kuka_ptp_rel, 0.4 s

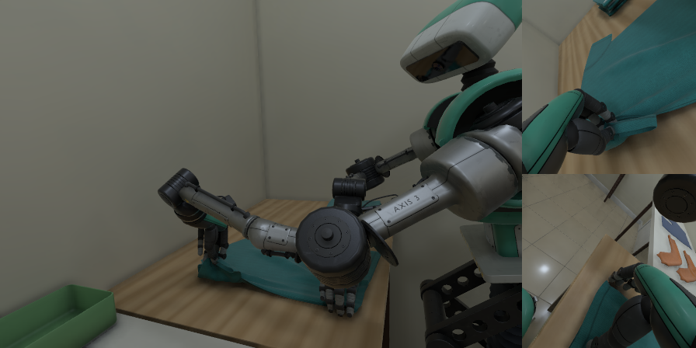R joints 72 17 -86 114 60 -59 5, 298 155 814, 0 1 -100, 0 100 1, 96, tips 15 -8 123, 21 103 125, 5 104 125, -13 103 122, -28 102 104. L joints 64 26 -33 65 77 -90 -71, 607 165 851, 7 1 -100, 0 100 1, 0, tips 15 -50 120, 24 -58 126, 2 -56 126, -12 -49 122, -28 -51 109. Torso joints 205. Base. Camera 205 773 1160, 40 -90 -15, -92 -40 -6

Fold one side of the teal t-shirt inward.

R: PTP_REL {A1 0.34, A2 -0.32, A3 0.84, A4 0.64, A5 -0.04, A6 -0.13, A7 0.64}
R: GRIP(84.3)
R: SET_thumb({thumb_x -0.7, thumb_y 6.8, thumb_z 1.8})
R: SET_index({index_x -0.1, index_y -4.0, index_z 1.4})
R: SET_middle({middle_x 0.1, middle_y -1.5, middle_z 0.0})
R: SET_ring({ring_x -0.2, ring_y -4.9, ring_z 0.0})
R: SET_little({little_x 0.0, little_y -3.0, little_z 1.6})
L: PTP_REL {A1 -0.03, A2 0.02, A3 0.00, A4 0.06, A5 0.00, A6 0.01, A7 0.03}
